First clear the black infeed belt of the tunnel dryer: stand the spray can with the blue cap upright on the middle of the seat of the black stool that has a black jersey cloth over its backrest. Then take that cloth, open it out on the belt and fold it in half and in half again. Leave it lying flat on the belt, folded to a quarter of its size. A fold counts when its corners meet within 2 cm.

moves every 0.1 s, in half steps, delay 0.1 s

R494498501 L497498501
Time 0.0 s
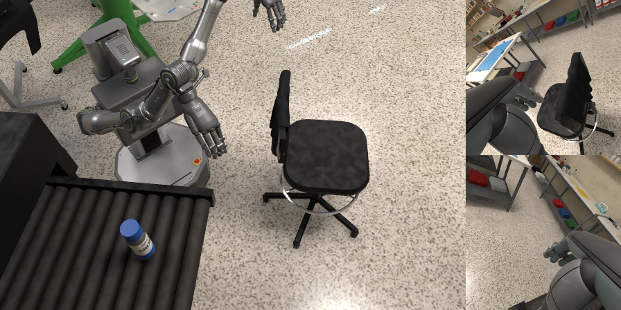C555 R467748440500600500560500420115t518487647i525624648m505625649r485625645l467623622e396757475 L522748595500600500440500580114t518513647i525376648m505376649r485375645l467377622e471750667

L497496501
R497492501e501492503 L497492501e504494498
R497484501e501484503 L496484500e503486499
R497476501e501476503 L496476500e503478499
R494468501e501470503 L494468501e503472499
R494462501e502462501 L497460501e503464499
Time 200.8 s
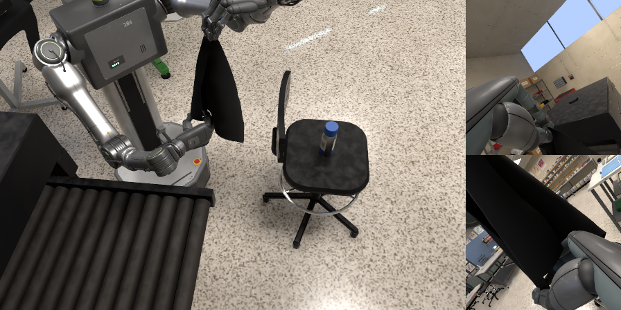C555 R456747468495520598600500505014t518540647i525571649m505571649r485572645l467575630e373782456 L476654460435574483569567528000t516453649i525440649m505442650r485443645l467440630e495685525

hold
Rt500502500i500497500m500497500r500496500l500495500
Rt500504500i500495500m500496500r500495500l500494500
Ri500495500m500496500r500494500l500494500
Rt500503500i500495500m500496500r500494500l500494500
Rt500503500i500495500m500496500r500494500l500494500
Rt500503500i500494500m500495500r500494500l501494499
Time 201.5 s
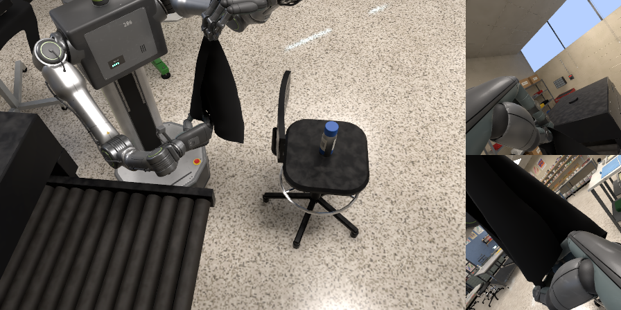C555 R456747468495520598600500505005t518544648i525566649m505567649r485565645l467567630e373782456 L476654460435574483569567528000t516453649i525440649m505442650r485443645l467440630e495685525

Rt500503500i500494499m500495500r500494500l501495499
Rt500504500i500494499m500495500
Rt500506500m500495500l500498500
Rt500504499i499496499m500498499
Rt501512497i499492498m500496498
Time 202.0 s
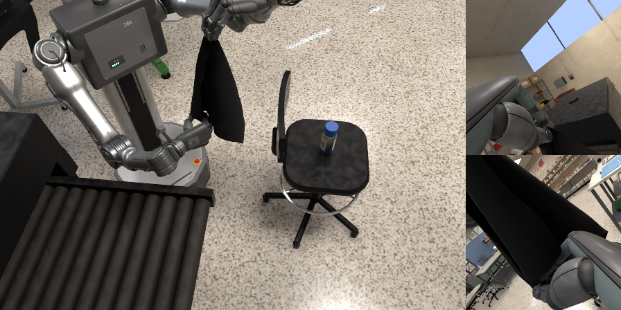C555 R456747468495520598600500505000t518544649i526562650m505561650r485558645l467560630e373782456 L476654460435574483569567528000t516453649i525440649m505442650r485443645l467440630e495685525

Rt501518494i499489496m500494497
Rt502519493i499488495
Ri498488496
Rm501494497
hold
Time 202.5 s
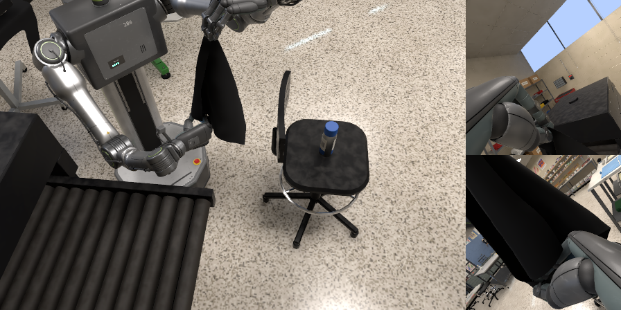C555 R456747468495520598600500505000t518546648i526560650m504560650r485557645l467560630e373782456 L476654460435574483569567528000t516453649i525440649m505442650r485443645l467440630e495685525

Rt502518494
hold
hold
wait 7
R497494482494502501500 L497494505501496498500
R495488459490506501500 L498488503501490498500
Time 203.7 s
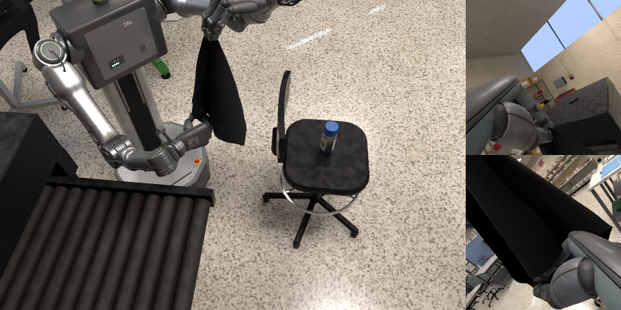C555 R456747468495520598600500505000t518546649i525560650m505560650r485557645l467560630e373782456 L476654460435574483569567528000t516453649i525440649m505442650r485443645l467440630e495685525

R495480426484512502500 L501482503504484498500
R494474401482514503500 L501480503505478496500
R495470385479516503500 L500480500507476497500
R496468381475518503500 L500484500507474497500
R496468381473520502500 L501488498507474497500
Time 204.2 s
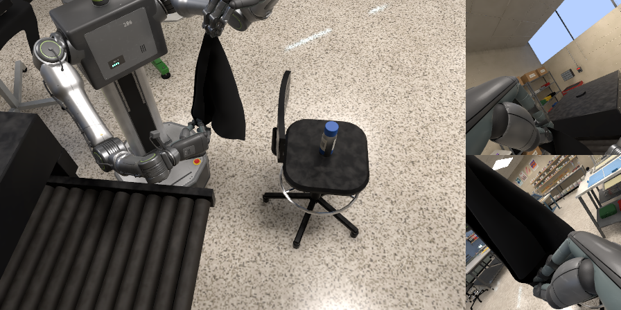C555 R456744451502531595600502497000t518546649i525560650m505560650r485557645l467560630e370771445 L477651459439576478566565538000t516453649i525440649m505442650r485443645l467440630e497686527

R496468384472522503500 L501490498505472496500
R495468385470524502500 L498492496505474496500
R496468388469524504500 L496494495505474496500
R496468388467524503500 L496496495507474497500
R498468389467526503500 L496500495507474497500
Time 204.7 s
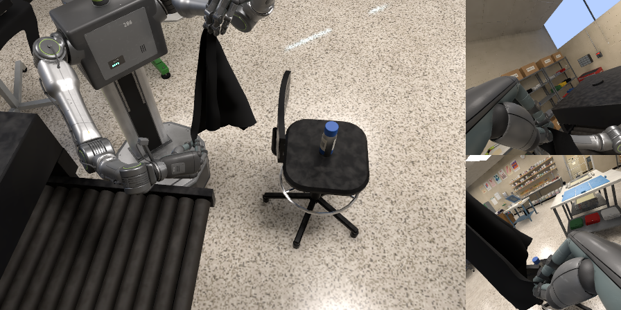C555 R456738425516550585598502481000t518546649i525560650m505560650r485557645l467560630e367753433 L478650457446579470559561553000t516453649i525440649m505442650r485443645l467440630e500689530

R500468388467526503500 L494506494507474497500
R501470387466526504500 L494516491507474497500
R503470385466526504500 L491528487507472497500
R501470384466526504500 L491540485505474496500
R503472385467526503500 L489550484505474496500
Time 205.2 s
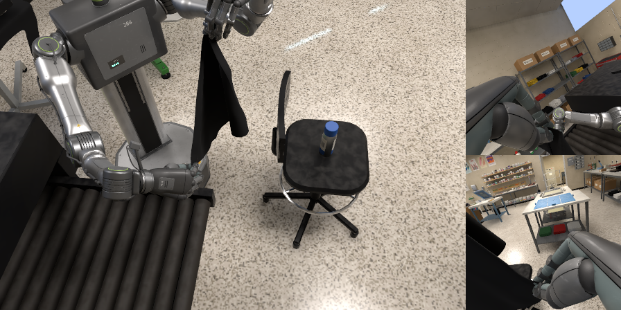C555 R457732398528569567593498463000t518546649i525560650m505560650r485557645l467560630e366735427 L477653455455582464548556568000t516453649i525440650m505442650r485443645l467440630e502695530

R501474387466526504500 L490556482507474497500
R502478394466526504500 L489562481507474497500
R499478402466526504500 L489566481507474497500
R497484412466526504500 L488568482507474497500
R495488423466524504500 L488568482507474497500
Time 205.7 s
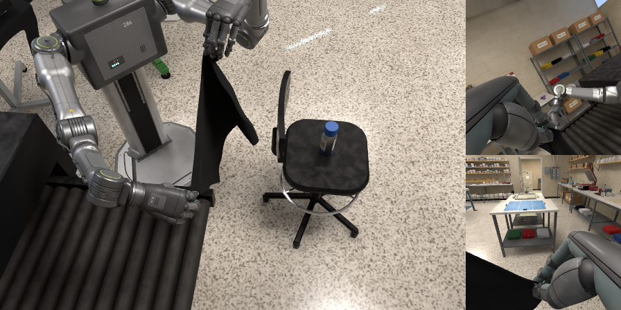C555 R458728372536582544585490448000t518546649i525560649m505560650r485557645l467560630e369713426 L476666450465585460534551579000t517453649i525439650m505442650r485443645l467440630e503708528

R491494432466524504500 L488568482508474495500
R490498439469522504500 L488568482508474495500
R487500442471522505500 L486572481508474495500
R487500446471520505500 L484578480505474496500
R489498450472520506500 L483582482506474494500
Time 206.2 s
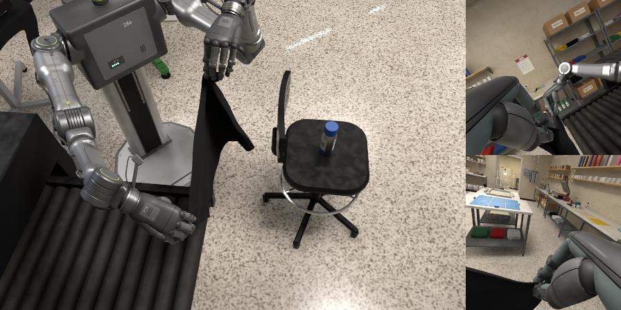C555 R457726354538591518576480438000t518546649i525560649m505560650r485557645l467560630e370705427 L474682445476588458518546587000t517453649i525439650m505442650r485443645l467440630e499722524

R489502455473520504500 L483586482508474495500
R491498459473518504500 L482590484508476495500
R491502463475518505500 L482592484507474497500
R492500469475516505500 L484594485507474497500
R492502476478516505500 L484594487508474495500
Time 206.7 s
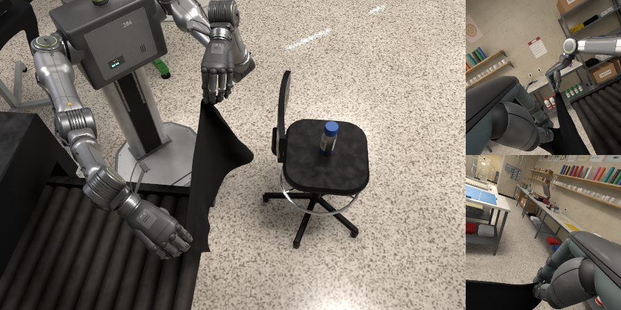C555 R455727341536593495568470433000t518545649i525560649m505560650r485557645l467560630e370707428 L471701440486590459502542591000t517453649i525438650m505442650r485443645l467440630e489740519

R493504486478516505500 L487594491508474495500
R494508491481514504500 L487594494508474495500
R495522497481514504500 L489594498508474495500
R498538499481512504500 L489594498508476495500
R499558502483512504500 L492596497508478495500
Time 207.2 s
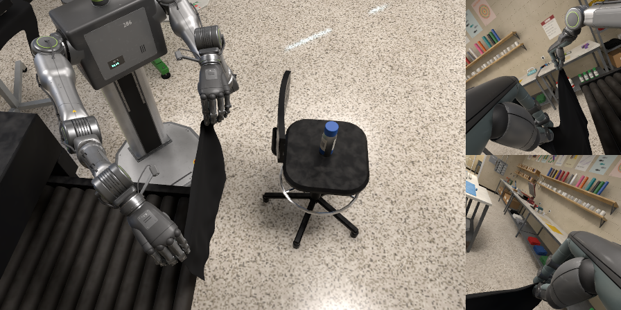C555 R454728335531593478562463431000t518545649i525560649m505560650r485557645l467560630e370718427 L469721437496592461486538592000t517453649i525438650m505442650r485443645l467440630e473759515

R497570501486510503500 L494596498505482496500
R498568503489508502500 L497582501
R497554505491506503500 L498564503
R498528506 L500536504
hold
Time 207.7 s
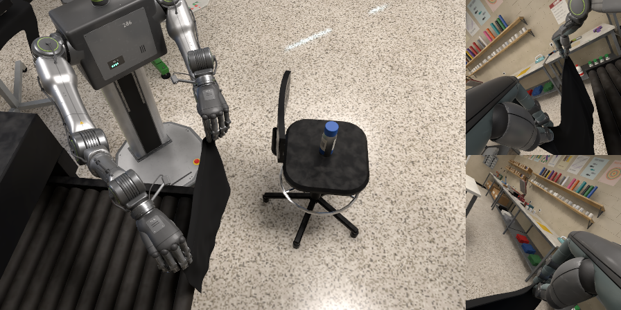C555 R453742334526590465557457430000t518545649i525560649m505560650r485557645l467560630e370736429 L468742436503593465474535590000t517453649i525439650m505442650r485443645l467440630e457775517

hold
hold
hold
R500498504
R500498504
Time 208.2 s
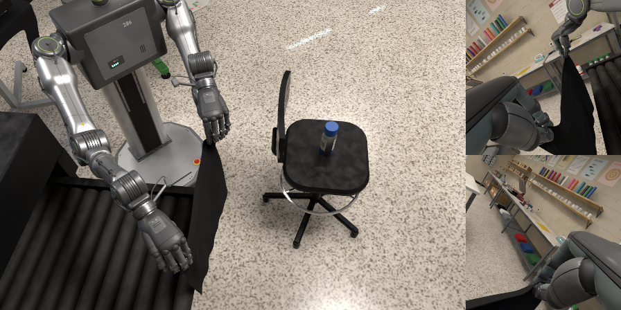C555 R453744334525590464557456430000t518545649i525560649m505560650r485557645l467560630e370737430 L468744437503594465474535590000t517453649i525439650m505442650r485443645l467440630e456777518

hold
hold
hold
hold
hold
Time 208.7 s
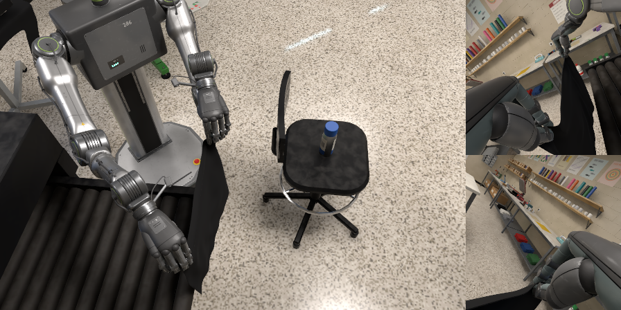C555 R453744334525590464557457430000t518545649i525560649m505560650r485557645l467560630e370737430 L468744436503594465474535590000t517453649i525439650m505442650r485443645l467440630e456777518

hold
hold
hold
hold
hold
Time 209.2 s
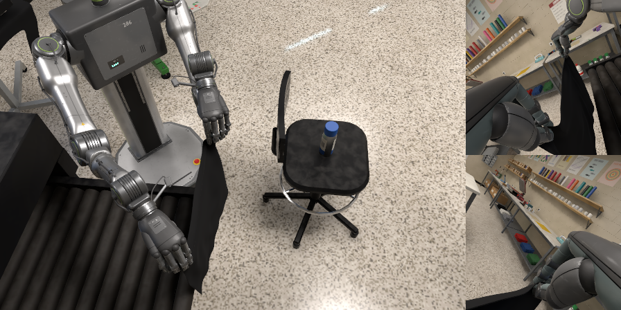C555 R453744334525590464557457430000t518545649i525560649m505560650r485557645l467560630e370737430 L468744436503594465474535590000t517453649i525439650m505442650r485443645l467440630e456777518

hold
hold
hold
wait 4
R488498504499504502500 L490500501502504504500
R476502504498508503500 L477502499505510508500
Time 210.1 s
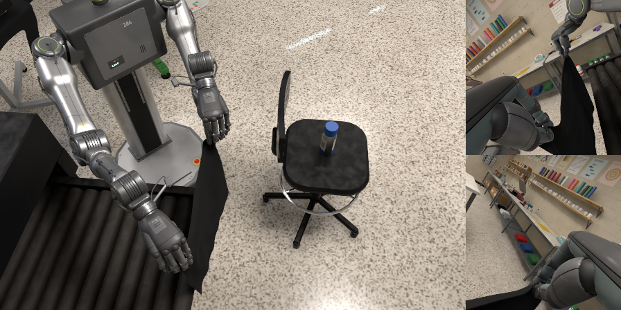C555 R453744334525590464557457430000t518545649i525560649m505560650r485557645l467560630e370737430 L468744436503594465474535590000t517453649i525439650m505442650r485443645l467440630e456777518

R457508503497512508500 L457506496507516514500
R444510502498514511500 L444508495508522517500
R435512506499516513500 L436512497509526523500
R431512508499518513500 L433514500510528525500
R431514511499520513500 L433514504510530525500
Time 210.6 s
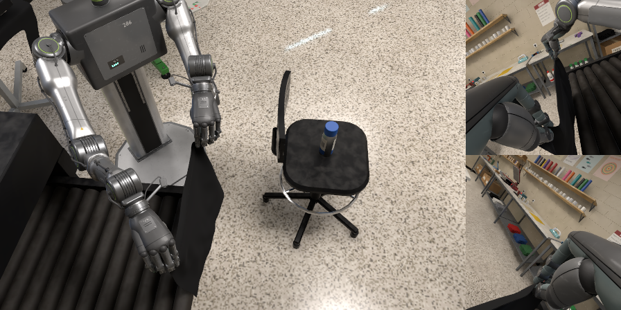C555 R442746334516591461553459426000t518545649i525560649m505560650r485557645l467560630e366744429 L456747435487595471484527595000t517453649i525438650m505442650r485443645l467440630e456776517

R431512511499522516500 L433514504510532528500
R432514513499524516500 L432514506510534528500
R432514513498524518500 L434516507512534529500
R432516513498524518500 L432516509512534529500
R432516513498524518500 L432516509511532531500
